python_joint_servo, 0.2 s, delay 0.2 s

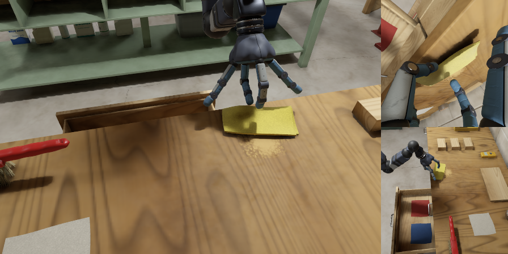R joints 23 16 123 0 -107 0, 422 -181 924, 49 -21 -85, 78 -33 53, 39, tips 0 -28 147, 111 0 132, 0 28 147, -112 0 131. Torso joints 669. Base. Camera 755 -596 1355, -58 40 -71, 57 82 -1
arm.servo_j([0.405, 0.271, 2.154, 0.000, -1.866, -0.002])
arm.gripper.move(0.039)
arm.move_thumb(0.000, -0.028, 0.147)
arm.move_index(0.111, 0.000, 0.132)
arm.move_middle(0.000, 0.028, 0.147)
arm.move_ring(-0.112, 0.000, 0.131)
torso.move(0.669)
base.move(0.000, 0.000, 0.000)

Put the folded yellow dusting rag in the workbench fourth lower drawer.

arm.servo_j([0.406, 0.270, 2.218, -0.004, -1.898, -0.001])
arm.gripper.move(0.061)
arm.move_thumb(0.000, -0.040, 0.147)
arm.move_index(0.115, 0.000, 0.129)
arm.move_middle(0.000, 0.040, 0.147)
arm.move_ring(-0.115, 0.000, 0.129)
